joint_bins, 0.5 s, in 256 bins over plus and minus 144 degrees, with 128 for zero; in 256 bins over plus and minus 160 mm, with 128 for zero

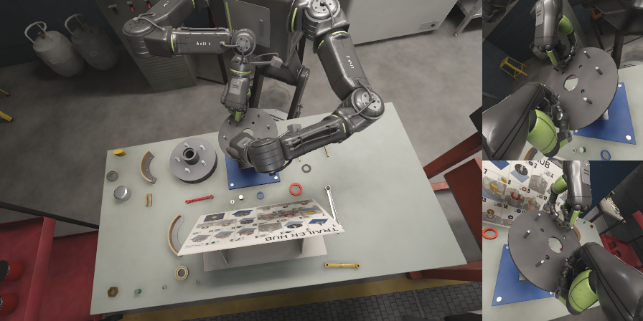R joints 100 0 -89 114 64 -98 107, 357 110 1078, 0 2 -100, 99 11 0, 0, tips 17 39 106, 19 55 108, 6 45 62, -10 43 56, -22 42 51. L joints 81 44 -66 80 116 -96 -73, 478 198 1080, 1 0 -100, 39 92 0, 2, tips 18 -34 107, 19 -57 109, 6 -45 62, -10 -43 56, -22 -42 51. Torso joints 474. Base. Camera 726 395 1761, -30 -28 -91, -48 87 -11

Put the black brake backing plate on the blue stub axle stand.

127 128 127 128 127 128 128 0 128 128 128 128 128 128 128 128 128 128 128 128 128 128 128 128 127 128 127 127 128 127 0 128 128 128 128 128 128 128 128 128 128 128 128 128 128 128 128 128 128 128
